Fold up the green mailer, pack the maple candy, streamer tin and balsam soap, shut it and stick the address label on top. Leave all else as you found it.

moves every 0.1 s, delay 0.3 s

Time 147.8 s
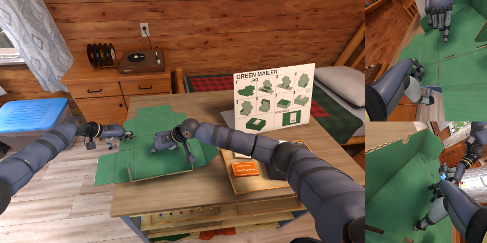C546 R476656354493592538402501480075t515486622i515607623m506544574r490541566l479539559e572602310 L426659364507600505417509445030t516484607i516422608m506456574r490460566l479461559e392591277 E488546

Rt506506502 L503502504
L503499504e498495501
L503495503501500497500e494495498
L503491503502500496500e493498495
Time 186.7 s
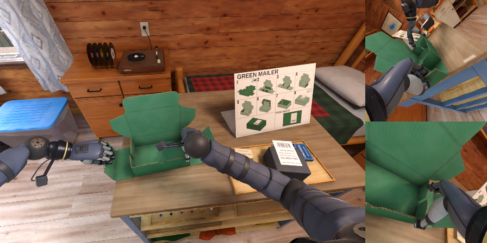C546 R501641346499599510493489599096t516491623i521606624m504607626r487607622l472604602e576619290 L423645330522596519405526480000t516456621i521442624m504441624r488440622l472438610e369584247 E488546

Lt501490496i499506498m500502499
Lt501488495
Li499507498m500503500r500503499l500501500
Li500507498
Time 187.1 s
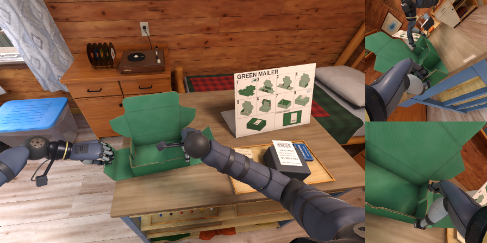C546 R501641346499599510493489599096t516491623i521606624m504607626r487607622l472604602e576619290 L423645330522596519405526480001t516458622i521443624m504442624r488443622l473442610e369584247 E488546

Li500508497l500502500
Lt502488496i500508497m501503499
hold
Lm500503499
Rt500502501 L505497503498500505500t501487495i500509497l500501500
L510491504497499512500
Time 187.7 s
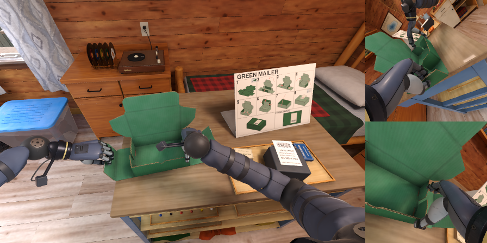C546 R501641346499599510493489599096t516491623i521606624m504607626r487607622l472604602e576619290 L423645330522596519405526480000t516457622i521444624m504443624r487444622l473444610e369584247 E488546

L514487505496498516500
L515487505496497517500t501486494m500504499l500502499
L519486506496497516500
L523484507496497516500
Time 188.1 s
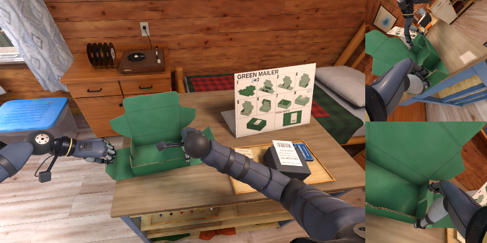C546 R501641346499599510493490599096t515490623i521606624m504607626r487607622l472604602e577619290 L425642331511598517403514479000t516457622i521444625m504444624r487444622l473444610e369581249 E488546

L526485508496497515500e513483532
L528487508496497515500i499507497
L530490509496498514500t502485494i499506498l500502500
L531493509497498512500
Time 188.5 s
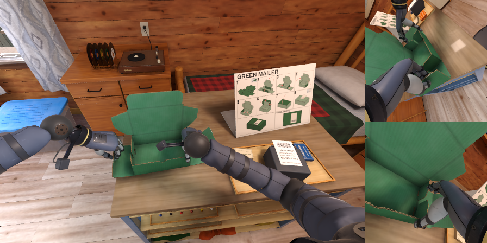C546 R501641346499599510493490599096t515491623i520606624m504607626r487607622l472604602e576619290 L432636332486598511404489475000t516458623i521446624m504444625r487443622l473444609e371575258 E488546

Rt502503501 L531496509498498511500m501503498r501505498l499504499
Rt501499501i501498501 L530499509498498510500t503483493i499508497m501504498
Rt500497500i500511498 L521500505499498507500r500502499l500501500
Rt499497500i500512497
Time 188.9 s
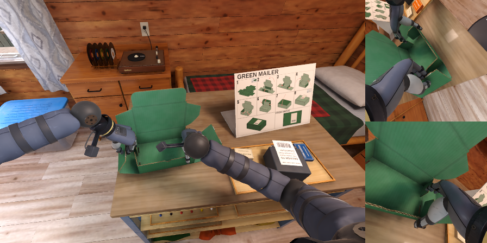C546 R501643345500600508493492599094t515491623i521595627m504607625r487607622l472604602e576619289 L443632335467594505408469474000t515458623i521445625m504444625r487443622l473445609e379569272 E488546

Rt499498500
L499500499
hold
hold
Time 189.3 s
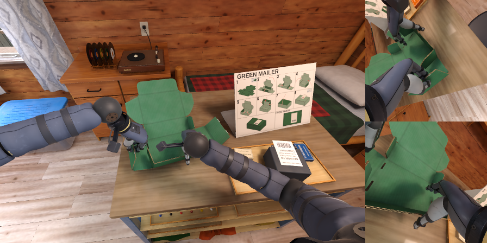C546 R501644345500600506493494600096t515488623i521603625m504607625r487607622l472604602e576619289 L450632336459591503412461472000t516458623i520445625m504445625r487445621l473446609e387568281 E487546

Li500510496m500504498r500500501l500501500
L501499498
hold
Lr501504498
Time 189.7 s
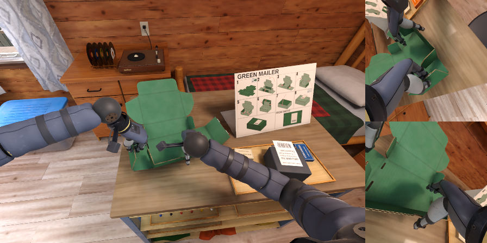C546 R501644345500600506493494600096t515488623i521605624m504607625r487607622l472604602e576619289 L450632336459591503412462472000t516458623i520445625m504445625r487445621l473446609e387568280 E488546

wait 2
Lr500502499
Rt501500500 L500499500500501498500t501490496i500506498m500502499r500501500
L498497501502502492500t500498500i500501500m500501500r500501500
L492495500503502486500t500501500i500499500m500499500r500499500l500499500
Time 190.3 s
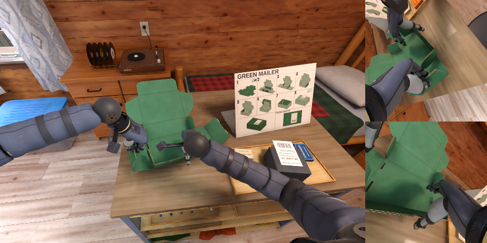C546 R501644345500600506493494600096t515488623i521605624m504607625r487607622l472604602e576619289 L450632336459591503412462472000t516458623i521445625m504445624r488446622l473447609e387568280 E488546

L483495497504502484500t500502500i500498500m500497500r500497500l500497500
L475497495504502484500t500503500i500496500m500496500r500495500l500495500e473504467
L472500493504502484500t500507500i500494500m500493500r500492500l500492500
L473503493504502484500t499516500i500484499m500487500r500488500l500485500
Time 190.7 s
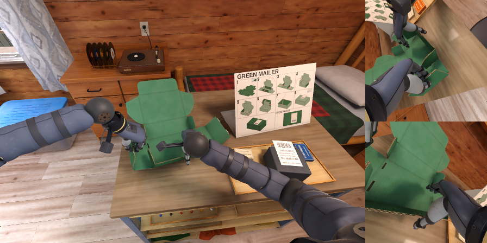C546 R501644345500600506493494600096t515488623i521605624m504607625r487607622l472604602e576619289 L449631336469595506408472474000t516460624i521444625m504445625r488446622l473447609e383570276 E487546

L473508493503503484500t499523501i500479500m500479501r500478500l499477500
L474511495503503484500t499522501i500480500l499481501
L477514495504502484500t500515500m500487500l500487500
L481516496504502485500t500507500r500493500l500493499
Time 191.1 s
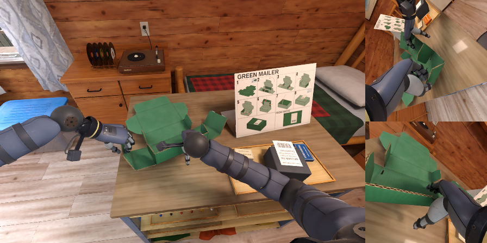C546 R501644345500600506493494600096t516488623i521605624m504607625r487607622l472604602e576619289 L439631334493599513403496476017t516468624i521435625m504436624r488437622l473437609e373573262 E488546

L485517496504502486500r500496500l500495499
L490518497503502486500t500501500
L494520498503502487500
L498521500503502489500i500500501
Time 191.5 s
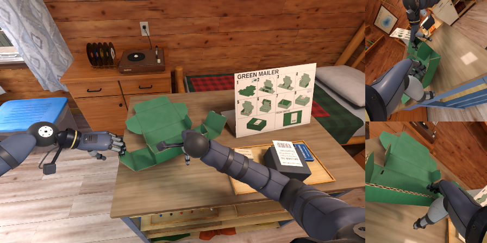C546 R501644345500600506493494600096t516488623i521605624m504607625r487607622l472604602e576619289 L431636332516597518404520480059t515490624i521415625m504417625r488418622l473416610e369580250 E488546

L500522500503501491500
L501521500502501492500e509516501
Rt499500500 L503518500501501493500i500502500e509513503
L506514501501501495500e508511504
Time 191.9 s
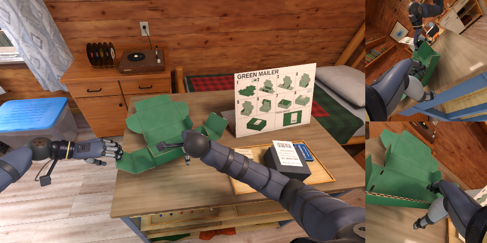C546 R501644345500600506493494600096t516488623i521605624m504607625r487607622l472604602e576619289 L428644331535591522409539484060t515490624i521414625m504416625r488416622l472413609e371588247 E488546

L509508501501501497500
L513502502501500498500
L516499503500500498500
L515499503
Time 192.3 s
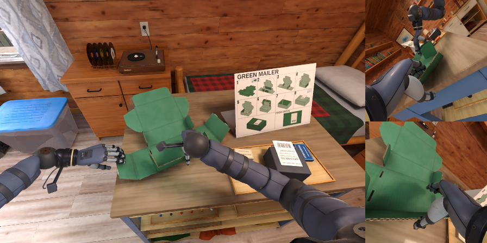C546 R501644345500600506493494600096t515488623i521605624m504607625r487607622l472604602e576619289 L430651331545586523414548486060t515490624i521415626m504416625r488416622l472413609e375595248 E488546

L508499502
L502499501501500500500
hold
hold
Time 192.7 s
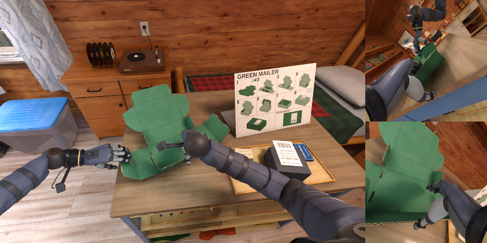C546 R501644345500600506493494600096t515488623i521605624m504607625r487607622l472604602e576619289 L436651333547585523415551486060t515490624i521416626m504416625r488416622l472413609e377597249 E488546

hold
hold
hold
hold
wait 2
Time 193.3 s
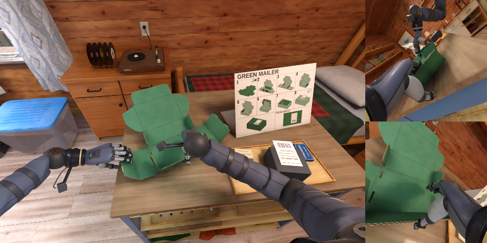C546 R501644345500600506493494600096t515488623i521605624m504607625r487607622l472604602e576619289 L436651333547585524415551487060t515491624i521416626m504416625r488416622l472413609e377597249 E488546

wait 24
R501493497 L493486496
R502485495 L486472493
R503480494 L482466492e483479488
R503481494 L484467490
R503482494e502494506 L489466490
R503482494 L496466490
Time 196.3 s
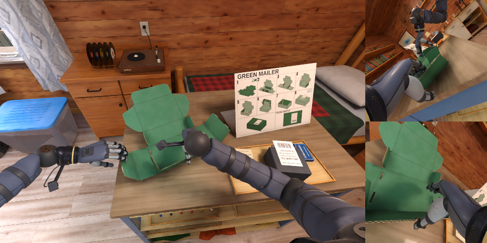C546 R502641344500600506493494600096t515488623i521605624m504607625r487607622l472604602e576619289 L433645331547585524415551487060t515491624i521416626m504416625r488416622l472413609e374594246 E488546

R504482494 L503466489
R503483495 L507468489
R502489497 L506479493
hold
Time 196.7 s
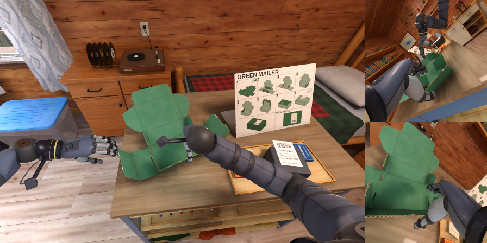C546 R503632341500600506493494600096t515488623i521605624m504607625r487607622l472604602e577617291 L429630327547585524415551487060t515491624i521416626m504416625r488415622l472413609e368586241 E488546

R500500500
hold
hold
hold
